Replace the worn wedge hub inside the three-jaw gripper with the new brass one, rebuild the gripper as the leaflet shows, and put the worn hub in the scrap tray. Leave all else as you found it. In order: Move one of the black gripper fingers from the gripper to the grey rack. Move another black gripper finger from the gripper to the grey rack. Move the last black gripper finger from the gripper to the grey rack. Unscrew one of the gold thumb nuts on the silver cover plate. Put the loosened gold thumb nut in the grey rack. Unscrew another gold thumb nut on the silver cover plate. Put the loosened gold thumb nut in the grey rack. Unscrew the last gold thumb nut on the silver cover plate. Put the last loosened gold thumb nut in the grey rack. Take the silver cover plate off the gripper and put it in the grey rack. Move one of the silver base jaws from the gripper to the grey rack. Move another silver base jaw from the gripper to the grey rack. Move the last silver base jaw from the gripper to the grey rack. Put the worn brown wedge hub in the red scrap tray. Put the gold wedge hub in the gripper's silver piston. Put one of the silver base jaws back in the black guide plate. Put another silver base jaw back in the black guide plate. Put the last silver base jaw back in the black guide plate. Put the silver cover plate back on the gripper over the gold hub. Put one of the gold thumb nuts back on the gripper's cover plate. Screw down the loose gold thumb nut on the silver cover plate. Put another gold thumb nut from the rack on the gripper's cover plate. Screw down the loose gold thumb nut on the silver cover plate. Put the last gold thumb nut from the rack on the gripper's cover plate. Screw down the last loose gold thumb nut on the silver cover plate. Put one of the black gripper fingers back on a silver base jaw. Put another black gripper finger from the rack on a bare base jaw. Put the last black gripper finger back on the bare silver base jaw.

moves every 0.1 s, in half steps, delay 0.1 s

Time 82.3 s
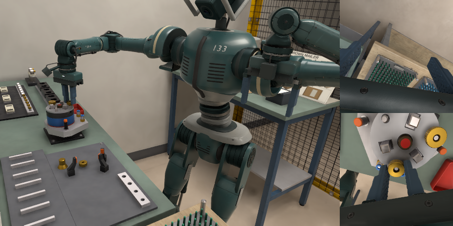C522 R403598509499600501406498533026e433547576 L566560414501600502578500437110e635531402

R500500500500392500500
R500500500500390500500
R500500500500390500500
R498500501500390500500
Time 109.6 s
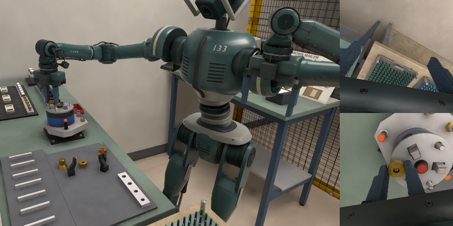C522 R387599505501600499598499482026e429559566 L566560414501600502578500437110e635531402

R502500499500402500500
R502500499499390498500
R502498499500388500500
R502500499500388500500
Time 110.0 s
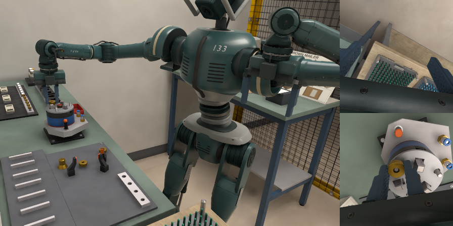C522 R388599506501600500585499552026e429558567 L566560414501600502578500437110e635531402

R502500499500386500500
R502500499500386500500
R501498497500388500500
R501498497500388500500
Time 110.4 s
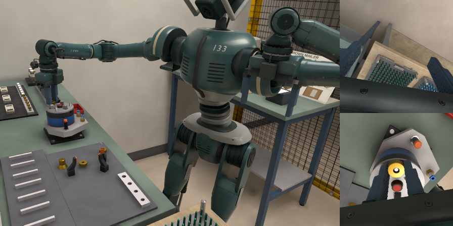C522 R387599507501600501516499599026e429557567 L566560414501600502578500437110e635531402

R499498498500386500500
R499498498500388500500
R499498498500388500500
R500498500500388500500
